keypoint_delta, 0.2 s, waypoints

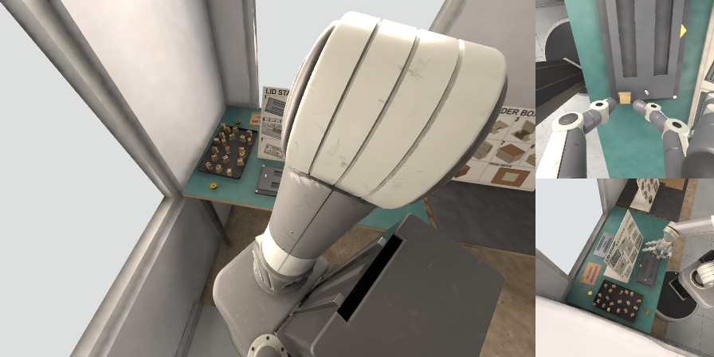R 194 610 398, 1 100 0, 33 0 95, 27, tips 0 -26 176, 30 125 157, 0 24 178, -30 125 157. Base. Head -42 54. Camera 678, 0 81 59, 100 0 0

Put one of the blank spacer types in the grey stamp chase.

R500509500501500504499500496t500501500i500501500m500499500r500499501 B500500500 E502500
